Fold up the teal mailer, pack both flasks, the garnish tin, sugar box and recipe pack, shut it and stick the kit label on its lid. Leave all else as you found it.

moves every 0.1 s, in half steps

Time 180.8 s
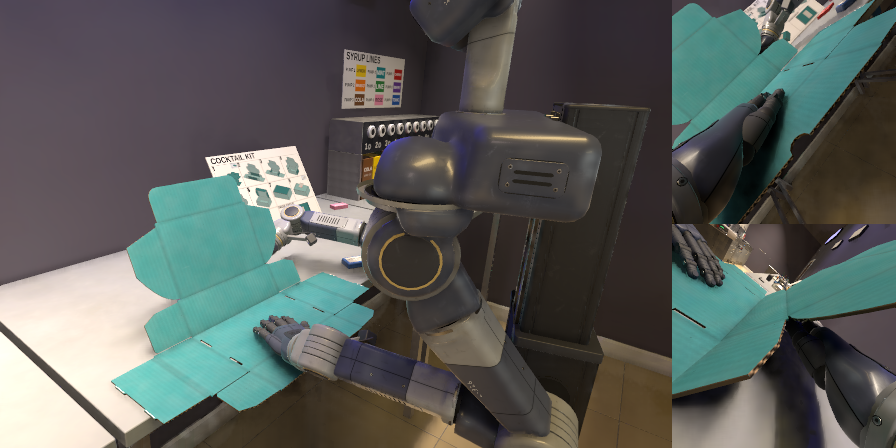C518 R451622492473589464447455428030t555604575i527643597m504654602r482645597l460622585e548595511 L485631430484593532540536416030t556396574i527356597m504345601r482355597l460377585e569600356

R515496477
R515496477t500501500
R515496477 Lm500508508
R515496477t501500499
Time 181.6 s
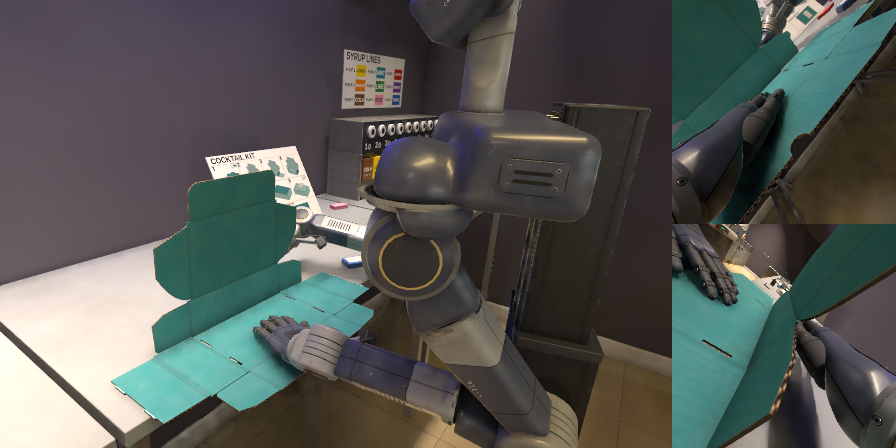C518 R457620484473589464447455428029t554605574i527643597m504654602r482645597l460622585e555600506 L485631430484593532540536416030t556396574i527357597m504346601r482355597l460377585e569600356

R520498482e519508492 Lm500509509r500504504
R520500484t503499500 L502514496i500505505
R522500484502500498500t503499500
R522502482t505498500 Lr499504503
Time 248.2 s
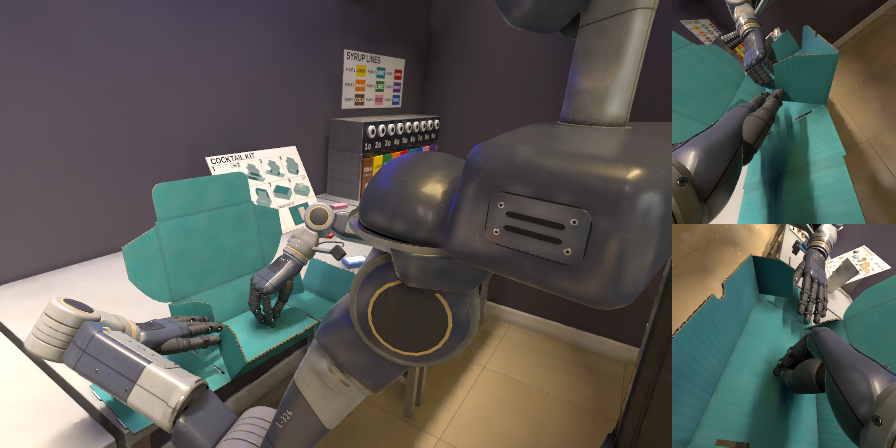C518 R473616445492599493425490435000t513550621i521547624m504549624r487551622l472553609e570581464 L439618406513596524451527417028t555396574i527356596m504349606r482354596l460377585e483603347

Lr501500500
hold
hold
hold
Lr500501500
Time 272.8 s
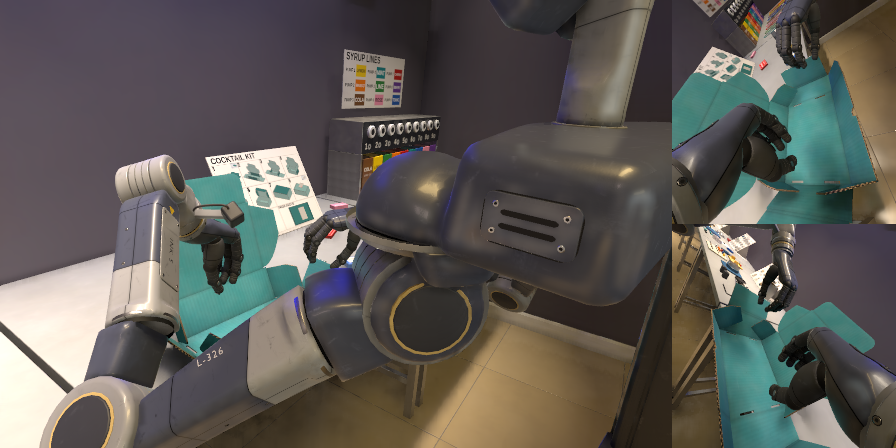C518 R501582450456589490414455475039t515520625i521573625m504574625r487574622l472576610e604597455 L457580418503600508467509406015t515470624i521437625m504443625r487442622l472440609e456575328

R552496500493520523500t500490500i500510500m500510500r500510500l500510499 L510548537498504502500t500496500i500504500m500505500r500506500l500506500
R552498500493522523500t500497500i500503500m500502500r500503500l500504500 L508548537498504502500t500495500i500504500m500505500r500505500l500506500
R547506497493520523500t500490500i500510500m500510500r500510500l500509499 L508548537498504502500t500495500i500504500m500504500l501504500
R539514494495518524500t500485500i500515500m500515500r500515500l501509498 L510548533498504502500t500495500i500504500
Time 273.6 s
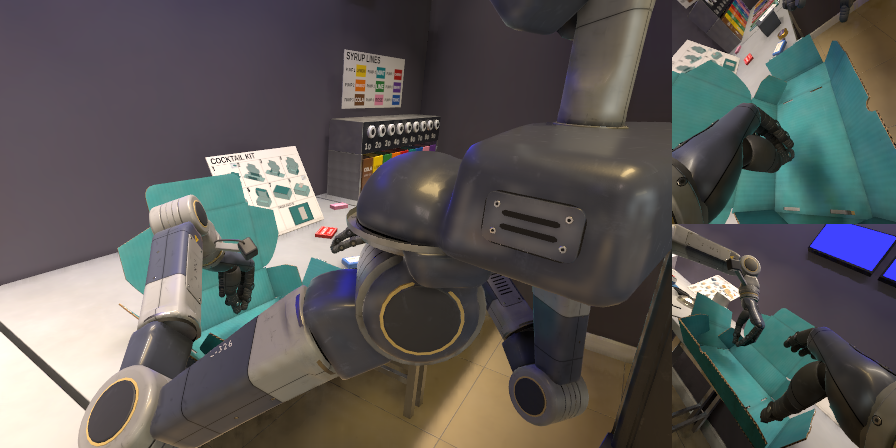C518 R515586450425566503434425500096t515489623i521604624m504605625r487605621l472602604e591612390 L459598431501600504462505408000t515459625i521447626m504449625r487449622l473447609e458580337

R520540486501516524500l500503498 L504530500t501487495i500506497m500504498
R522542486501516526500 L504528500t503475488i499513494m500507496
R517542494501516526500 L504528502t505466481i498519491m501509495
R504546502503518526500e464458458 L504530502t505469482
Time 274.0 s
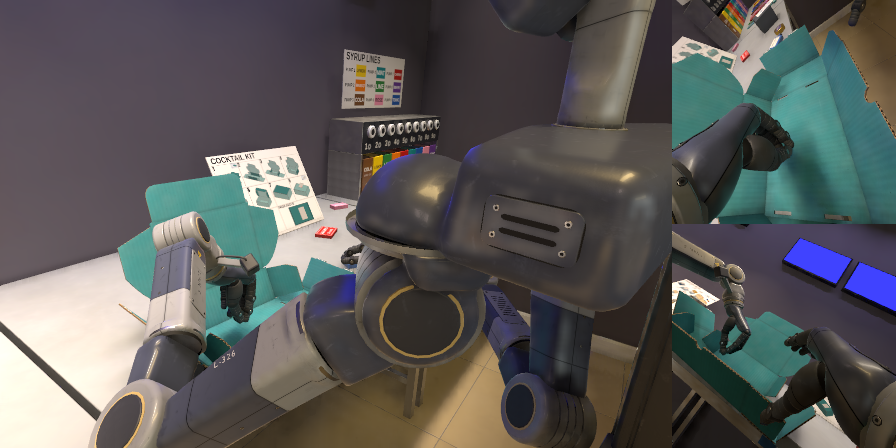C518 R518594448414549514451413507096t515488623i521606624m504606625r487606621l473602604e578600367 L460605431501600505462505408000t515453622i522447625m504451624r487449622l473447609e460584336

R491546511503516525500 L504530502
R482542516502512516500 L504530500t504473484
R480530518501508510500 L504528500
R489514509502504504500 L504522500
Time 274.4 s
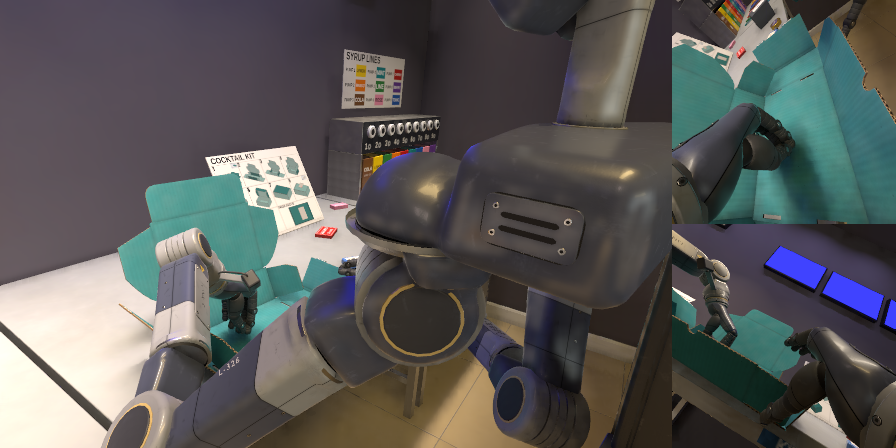C518 R515602451410537523465407509096t515488623i521606624m504606625r487606621l473602604e574597366 L460612432502600505462505408000t516452622i524447625m506451624r487449622l473447609e463586335

R500502502 L502514500
hold
hold
hold
hold
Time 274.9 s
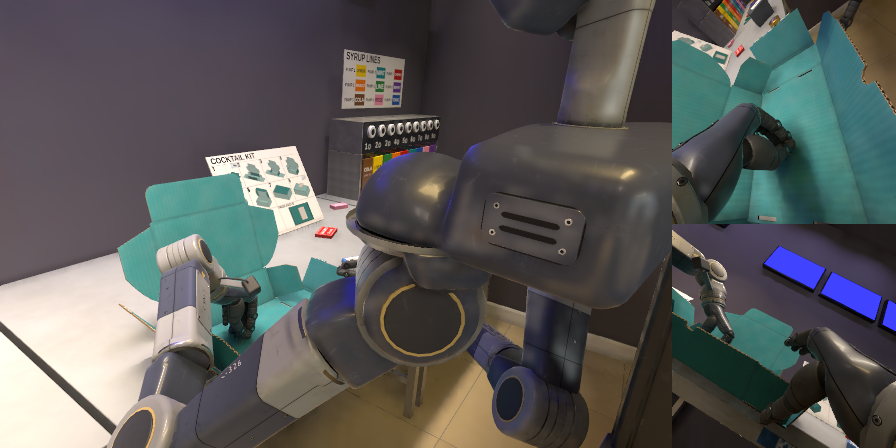C518 R514602452410536524465407509096t515488623i521606624m504606625r487606621l473602603e574597366 L460614432501600505462505408000t516452622i524447625m506451624r487449622l473447609e463587335

hold
L504496498
R504498498
hold
hold
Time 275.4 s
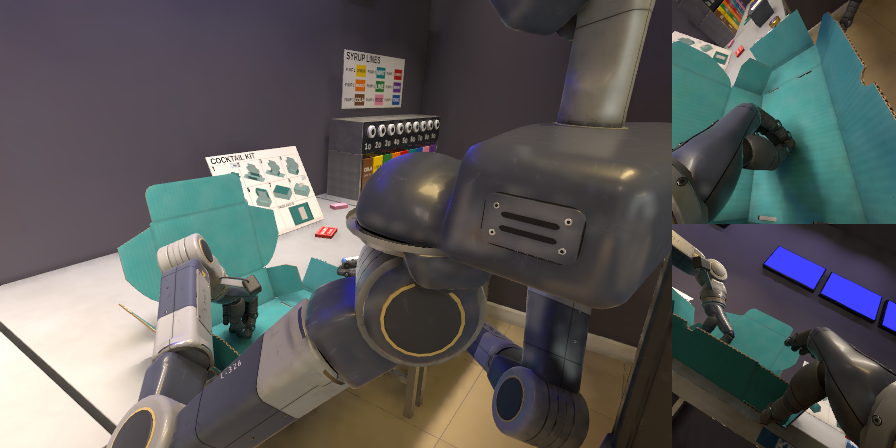C518 R514602452410536524465407509096t515488623i521606624m504606625r487606621l473602603e574597366 L460614432501600505462505408000t516452622i524447625m506451624r487449622l473447609e463587335

R502500500
hold
L504502498
L504508498
L502512500
L502516500i496518491
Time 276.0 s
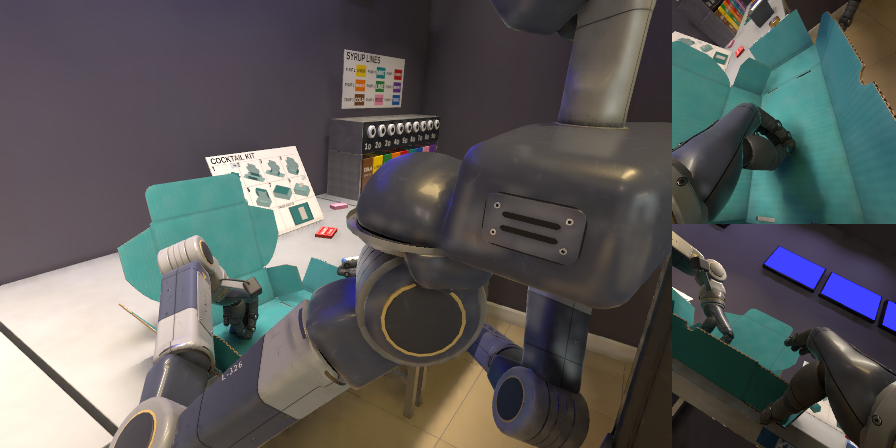C518 R515602452410536524465407509096t515488623i521606624m504606625r487606621l473603603e574597366 L460614432501600505462505408000t516452622i523448625m506451624r487449622l473447609e464588335

L502518500
L500520500
L498520500
hold
L498522500
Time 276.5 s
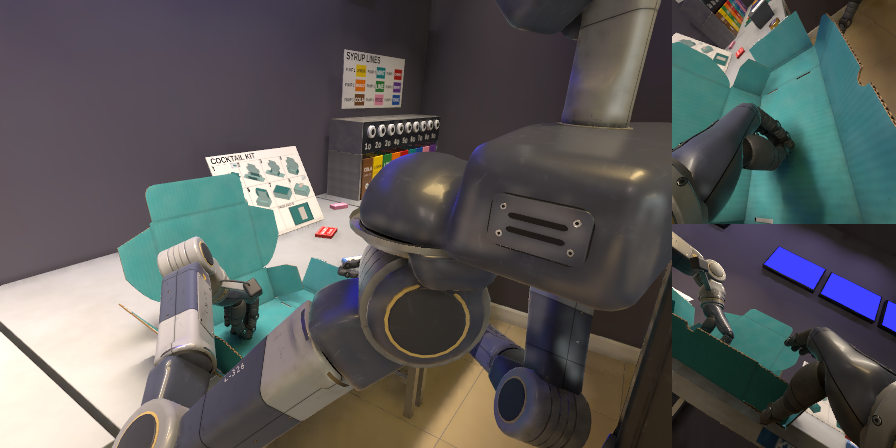C518 R515602451410536524465407509096t515488623i521606624m504606625r487606621l472603603e574598366 L461614432502600506462506408000t515452622i522448625m506451624r487449622l473447609e464588335

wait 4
L498520500
hold
hold
R495496506
R491494513
R484490518500502498500
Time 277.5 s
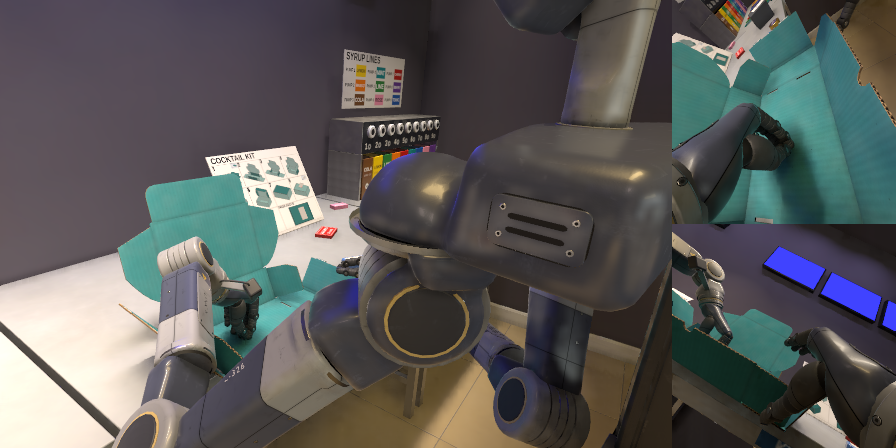C518 R514601453410536524465407509096t515488623i521606624m504606625r487606621l472603603e575598367 L461614432502600506462506408000t515452622i522448625m506451624r487449622l473447609e464588335

R480486522498502498500
R477486524498498496500e501516524
R475486523499494494500
R473486523499492494500
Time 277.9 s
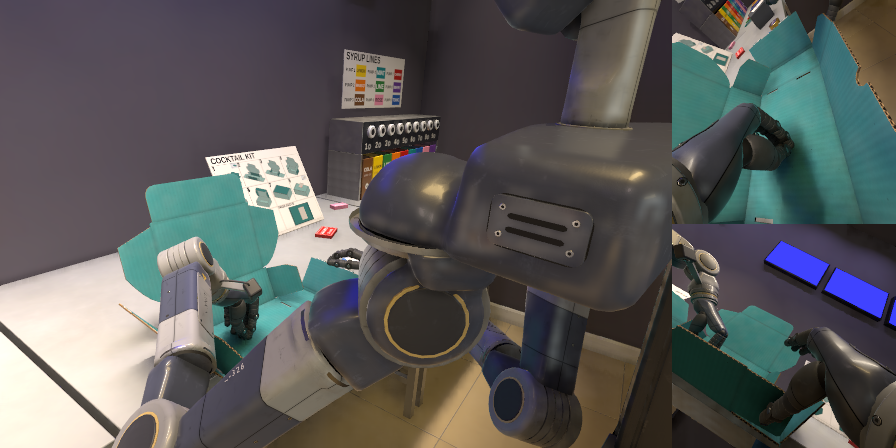C518 R509598457411540522461408509096t515487623i521606624m504606625r487606621l472603603e576602372 L461614432502600506462506408000t515452622i522448625m506451624r487449622l473447609e464588335

R472486521499490492500t500501500
R470486517499486492500
R468486513499484492500
R467484509499484492500t499503501
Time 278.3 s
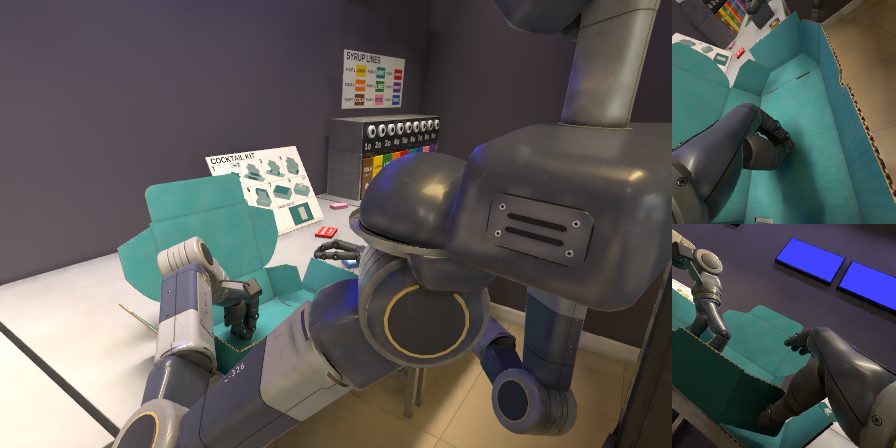C518 R502596460412546512455411506096t516485622i521606624m504606625r487606621l472603603e583610385 L461614432502600506462506408000t515452622i522448625m506451624r487449622l473447609e464588335

R470486503499484492500t499504501e579532593
R476494495499486494500e620524616
R479498494500488496500t499505501e625504626
R479494494500490496500
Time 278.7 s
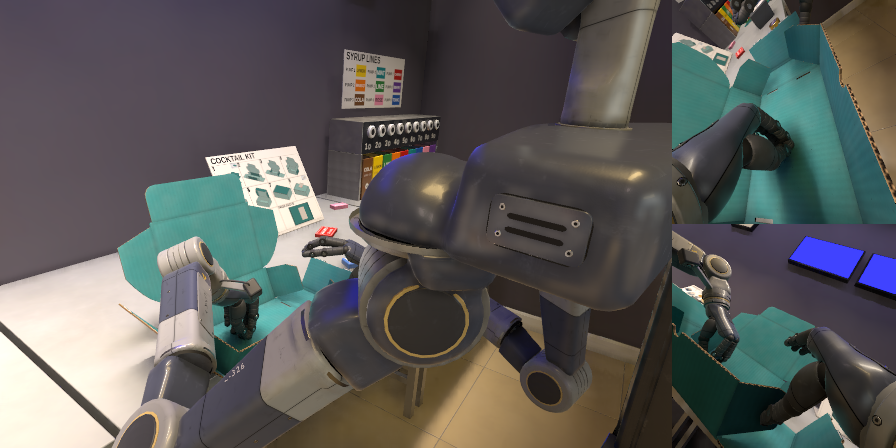C518 R497594459414551503449414501096t514488622i521606624m504606625r487606621l472603603e606614410 L461614432502600506462506408000t515452622i522448625m506451624r487449622l473447609e464588335

R475492491500488496500t501503501
R473496487500486496500 L498522500
R472496483501484494500t501503500
R472496479501482494500t502504500e502480573
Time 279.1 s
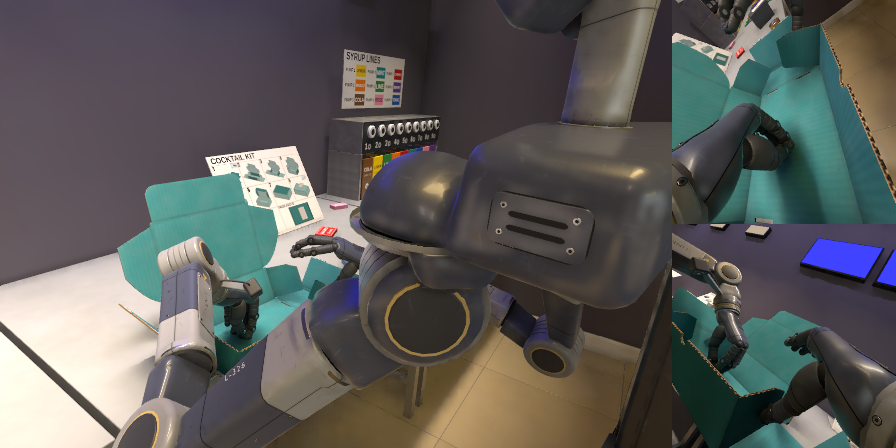C518 R492593456417555493445416495096t514489623i521606624m504606625r487606621l472603603e612610428 L461614432502600506462506408000t515452622i522448625m506451624r487449622l473447609e464588335

R474498477501482494500
R477502475501484494500
R479504472501484494500
R483506470503482494500
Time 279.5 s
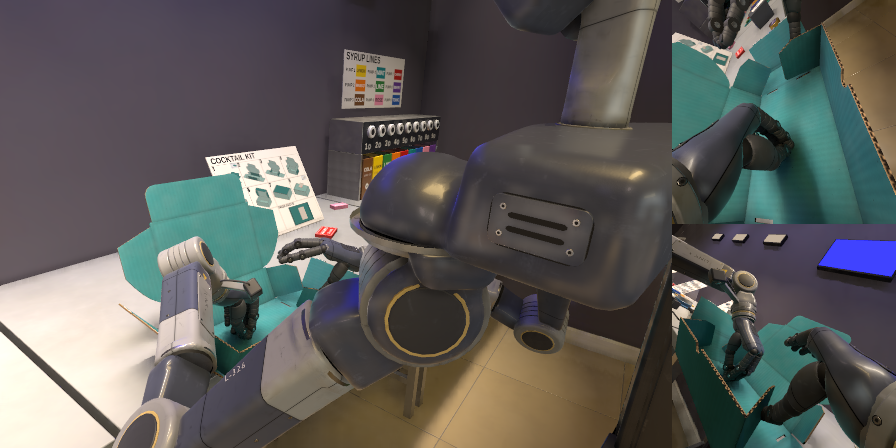C518 R487593450421559483442419487096t515492622i521606624m504606625r487606621l472603603e610607439 L461614432502600506462506408000t515452622i522448625m506451624r487449622l473447609e464588335

R487506474503484494500
R488504481500490496500t501500501
R491502487500494498500
hold
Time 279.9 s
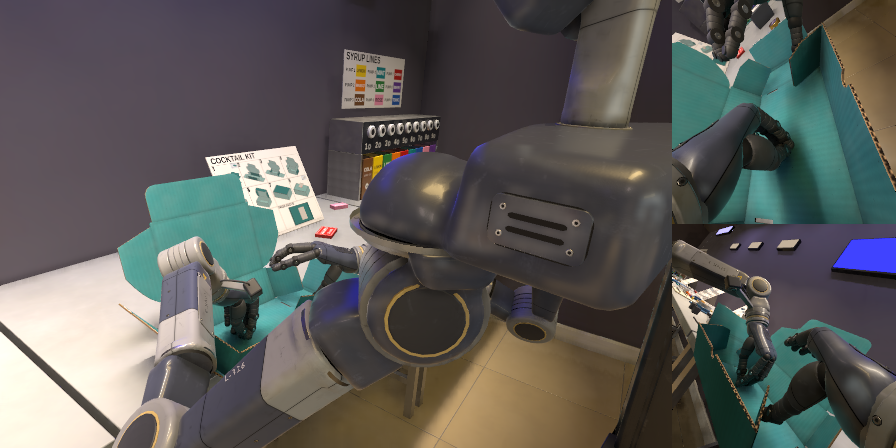C518 R485594445425562477441421481096t515491623i521606624m504606625r487606621l472603603e608605444 L461614432502600506462506408000t515452622i522448625m506451624r487449622l473447609e464588335

R498502500
Rt502501500
Rt502501500
hold
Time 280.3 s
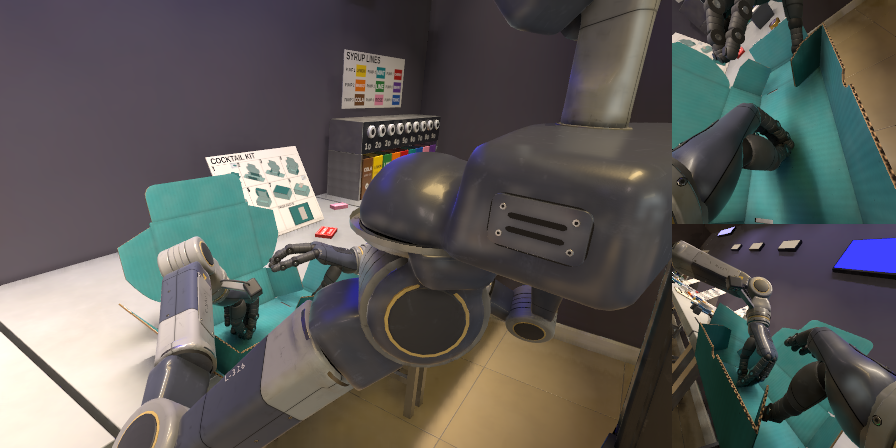C518 R485594445425562477441421481096t516491623i521606624m504606625r487606621l472603603e608605444 L461614432502600506462506408000t515452622i522448625m506451624r487449622l473447609e464588335

hold
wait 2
Rt500501500
hold
hold
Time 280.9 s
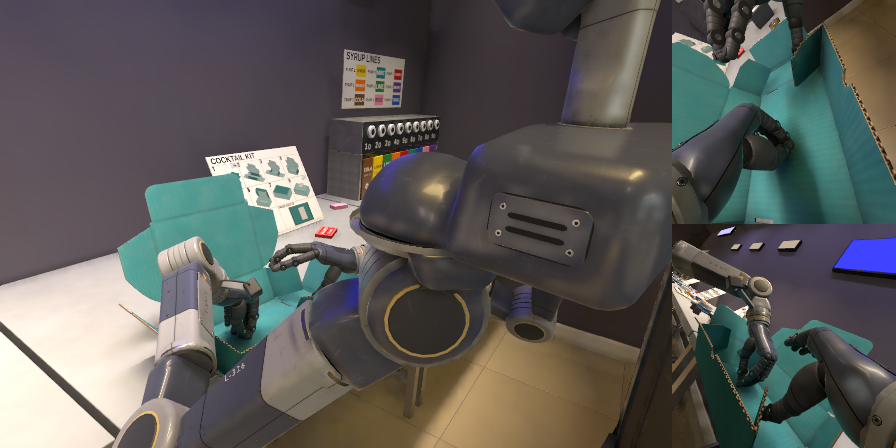C518 R485594445425562477441421481096t516492623i521606624m504606625r487606621l472603603e608605444 L461614432502600506462506408000t515452622i522448625m506451624r487449622l473447609e464588335

hold
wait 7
R496502500
hold
hold
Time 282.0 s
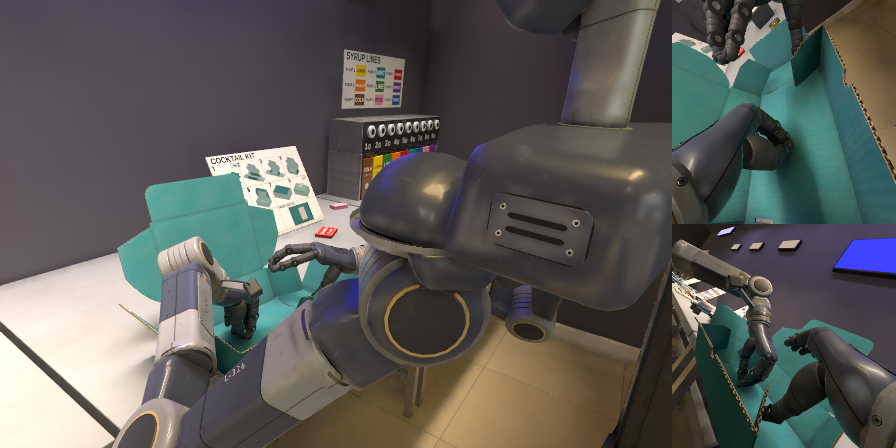C518 R484594445425562477441421481096t516492623i521606624m504606625r487606621l472603603e608605444 L461614432502600506462506408000t515452622i522448625m506451624r487449622l473447609e464588335

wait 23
Rt500501500
hold
hold
Rt500500501
hold
hold
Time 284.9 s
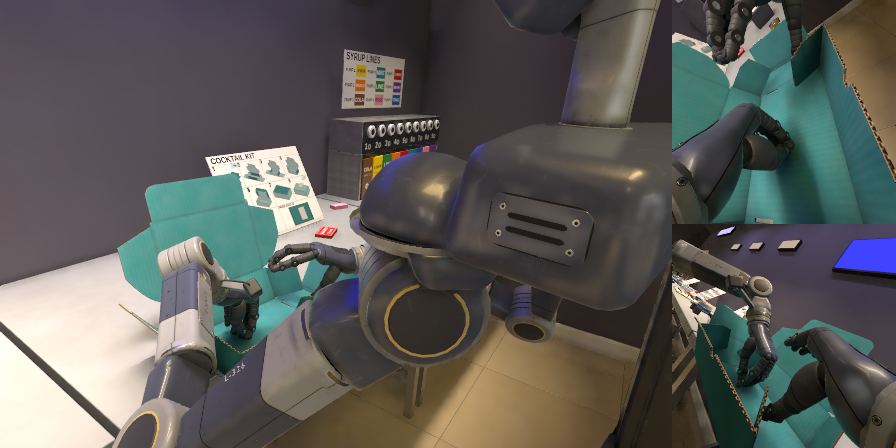C518 R484594445425562477441421481096t515492624i521606624m504606625r487606621l472603603e608605444 L461614432502600506462506408000t515452622i522448625m506451624r487449622l473447609e464588335

hold
Rt501500499
hold
hold
Rt501500500
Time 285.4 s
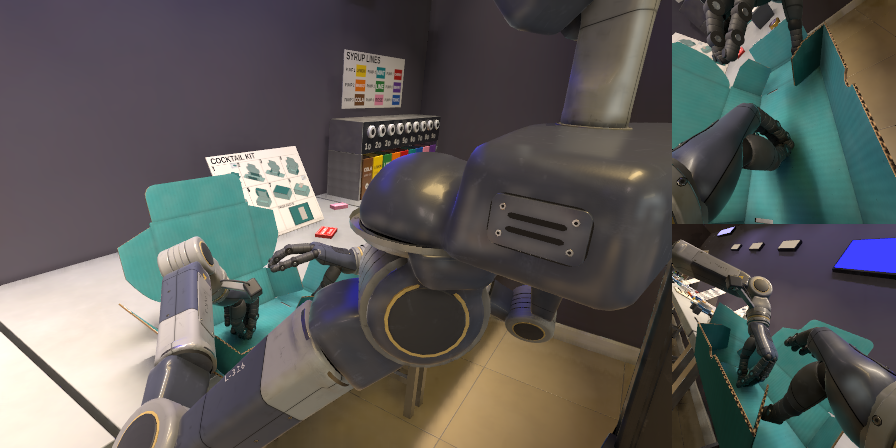C518 R484594445425562477441421481096t515492623i521606624m504606625r487606621l472603603e608605444 L461614432502600506462506408000t515452622i522448625m506451624r487449622l473447609e464588335

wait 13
Rt501500500
hold
hold
hold
hold
hold
hold
hold
R507498513498506502500
R517496528497514506500e516508478
R528492543497522510500t501500500
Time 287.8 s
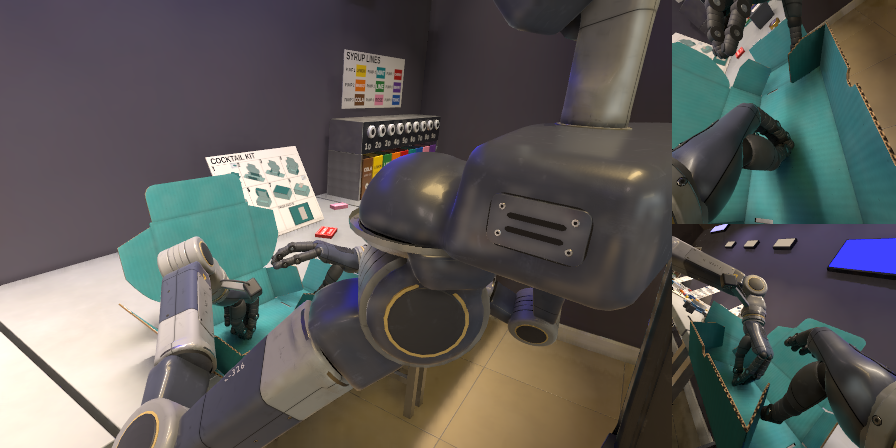C518 R486594448422560480442420484096t516492623i521606624m504606625r487606621l472603603e610606441 L461614432502600506462506408000t515452622i522448625m506451624r487449622l473447609e464588335

R537492550495526510500
R541494547489526511500t500497500
R542500539483524512500t499496500
R541504533481522512500
